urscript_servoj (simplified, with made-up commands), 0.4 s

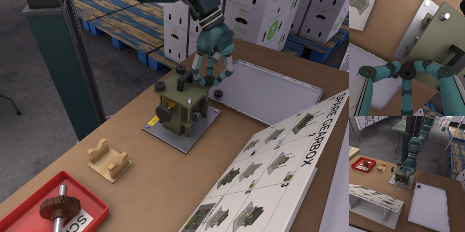R joints 56 12 92 7 -64 169, 334 -359 163, 0 -1 -100, -70 72 -1, 26, tips 0 -21 153, 20 12 153, -17 10 152. Torso joints 817. Base. Camera 120 -893 571, 14 69 -70, 98 -19 1
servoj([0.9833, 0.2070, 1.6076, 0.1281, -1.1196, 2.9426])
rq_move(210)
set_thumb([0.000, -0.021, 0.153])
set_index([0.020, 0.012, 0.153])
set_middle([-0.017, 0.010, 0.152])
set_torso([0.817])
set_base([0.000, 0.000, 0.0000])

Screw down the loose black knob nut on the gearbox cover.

servoj([0.9850, 0.2067, 1.6090, 0.1290, -1.1251, 2.9396])
rq_move(186)
set_thumb([0.000, -0.031, 0.152])
set_index([0.028, 0.016, 0.152])
set_middle([-0.026, 0.016, 0.152])
set_base([0.000, 0.000, -0.0001])
